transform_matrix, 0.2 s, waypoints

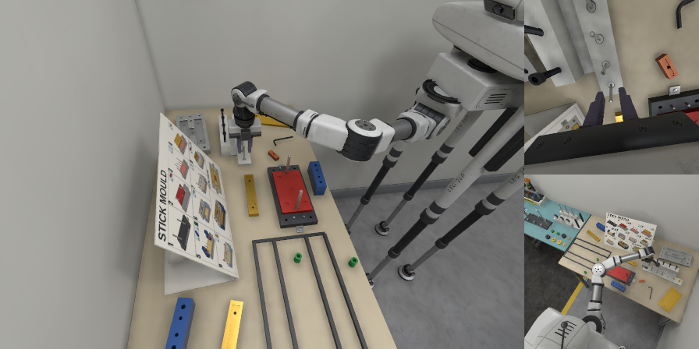R 833 -110 925, 0 0 -100, -100 1 0, 26. Base. Camera 924 589 1564, -15 -65 -74, -98 17 5
matrix: -0.014 -1.000 0.000 0.833 -1.000 0.014 0.000 -0.110 0.000 0.000 -1.000 0.925; gripper: 0.026
base: 0.000 0.000 0.000

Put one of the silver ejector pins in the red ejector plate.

matrix: -0.013 -1.000 0.001 0.833 -1.000 0.013 0.000 -0.109 0.000 -0.001 -1.000 0.923; gripper: 0.000
